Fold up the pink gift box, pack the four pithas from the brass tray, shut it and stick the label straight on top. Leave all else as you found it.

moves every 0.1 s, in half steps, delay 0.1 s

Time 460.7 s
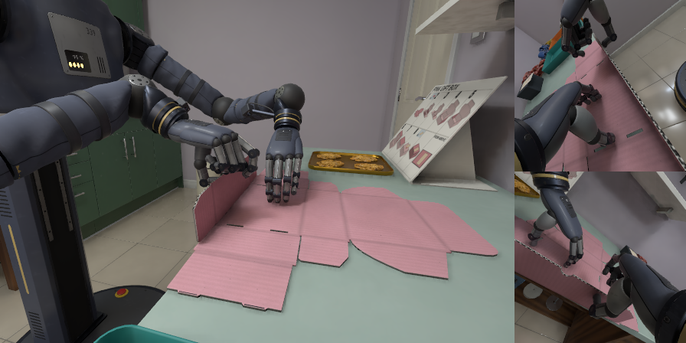C515 R483535361534594493591466478027t517518606i516576608m506544574r490540566l478540560e406519301 L505547387501600499520501598079t515500624i521407625m505406625r488406622l472405607e467509474

R482514527
R488512520 Lt499502500
R494508511 Lm500502501
Rt500500499
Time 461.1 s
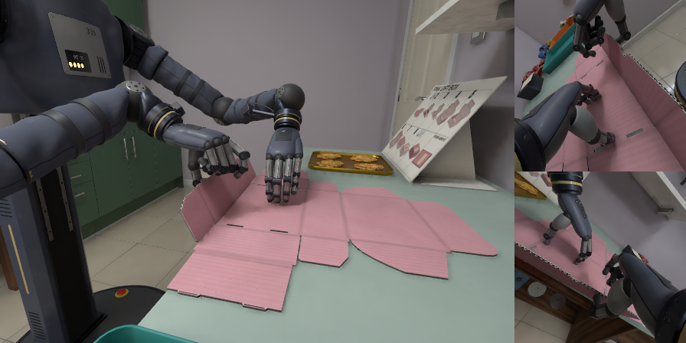C515 R479538366534594493591466478028t516517607i516576608m506544574r490540566l478540560e405523305 L505547387501600499520501598079t515500624i521407625m505406625r488406622l472405607e467509474

hold
Lt499502500
hold
Lm500502501
R504502501t501500500
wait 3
R497506505
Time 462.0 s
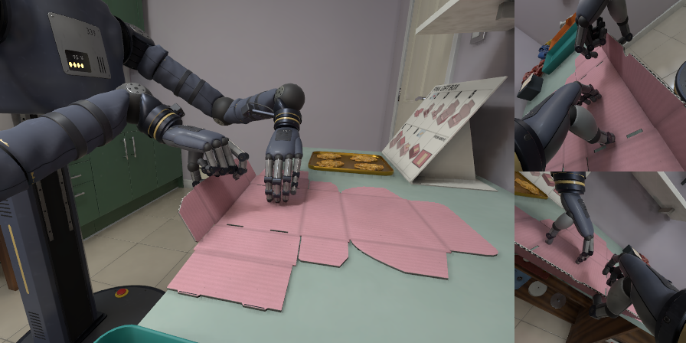C515 R479538367533594493591466478028t516517606i516576608m506544574r490540566l478540560e405523305 L505547387501600499521501598079t515500625i521407625m504406625r488406622l472405607e467509474

R492512511t500501499 Lm501502501
R489518514
R489520512 Lt500502500
R490520510e496504501 Lm500503501
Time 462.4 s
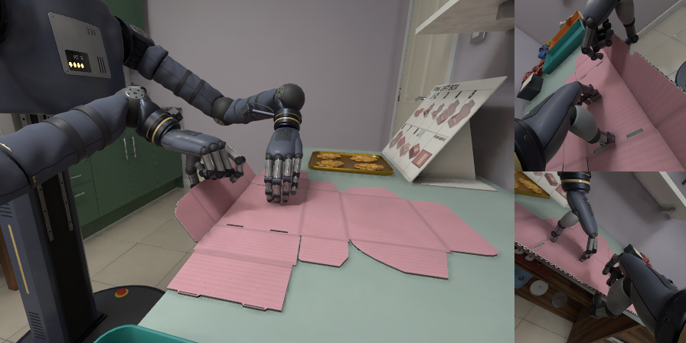C515 R477541369533594493591466478027t516518606i516576608m506544574r490540566l478540560e404525306 L505547387501600499521501598078t515500625i521407625m504406625r488406622l472405607e467509474

R493518507t500499501
R497510504
R500504502 Lt500499500i500502500m500502500
Lt500493501i500504501
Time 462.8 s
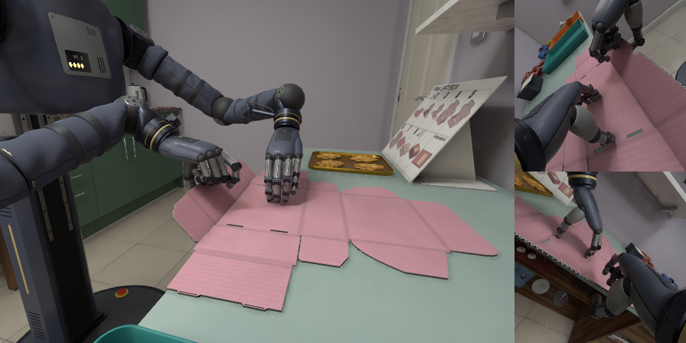C515 R476544370533594493591466478027t516518607i516576608m506544574r490540566l478540560e403525307 L505547387501600499521501598078t515500625i521407625m504406625r488406622l472405607e467509474

Lt501488501i500507501m500504500
R500500500 L499512504i500505500m500504500
R492500500 L499500506t501495501i500500501m500500501r500497500l500498499
R481500502 L501484506t500507500i500492500m500492501r500492500l500494497
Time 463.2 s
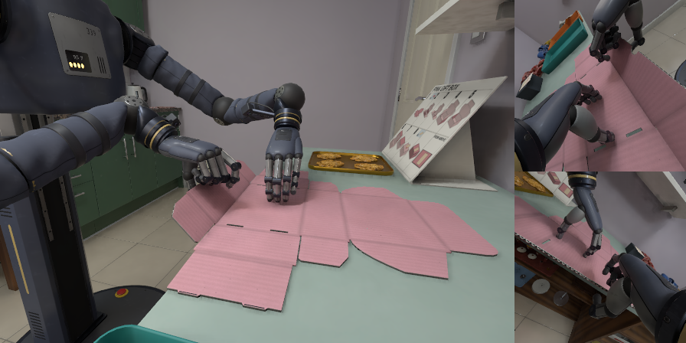C515 R475544370533594493591466478027t516518607i516576608m506544574r490540566l478540560e403525307 L505547388501600500521500598072t515496625i521411626m504408625r488406622l472405607e467509474

R468496506 L514466513498496502500t500517498i500487500m500486500r500492500l500492496
R457492512498498500500 L530454523494490501500t500517497i500487498r500492500
R454490513498496498500 L546460534492486500500r500494500l499495497
R458486514499494496500 L555470540492486500500m500498500
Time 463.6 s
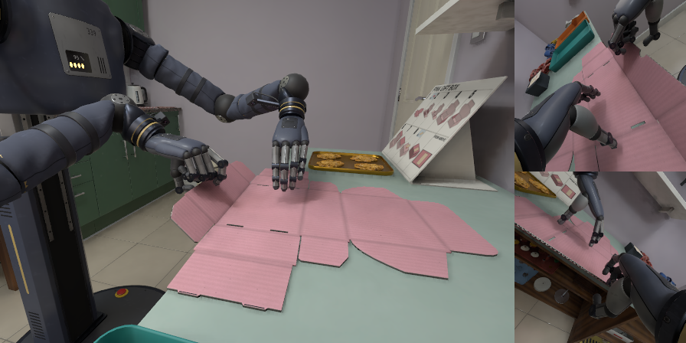C515 R468543372534594493592465480027t516518607i516576608m506544574r490540566l478540560e401527307 L510540391501600497516503599096t515510624i521397625m504395625r487396622l472397603e468507476

R456482513499494496500e488502498 L561474541490484500500
R454480513501494496500 L561474541490484500500
R454480513501494496500 L559474543490484500500
R458484514499494496500 L556474544490484500500
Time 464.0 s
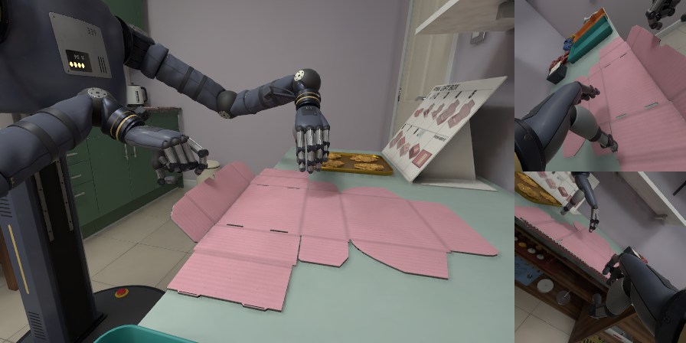C515 R458538375538593494591462484027t516518607i516576608m506544574r490540566l478540560e397528307 L523534400501599490505510599096t515513623i521395624m504394626r487393622l472399604e469504480

R467488512498494498500 L551478539492484500500
R482494507 L543482531494488501500
L525490517496494499500
R500500500500500500500
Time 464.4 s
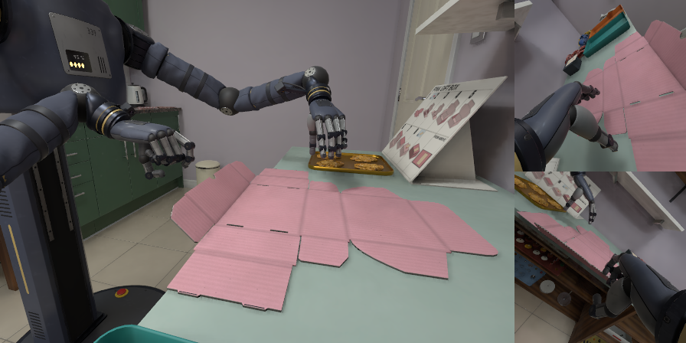C515 R453536377539592495591461487027t516518607i516576608m506544574r490540566l478540560e395529308 L533529407501599484495516599096t515513623i521395624m504394626r487393622l472399604e470501482

hold
L500500500
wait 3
R498500502
hold
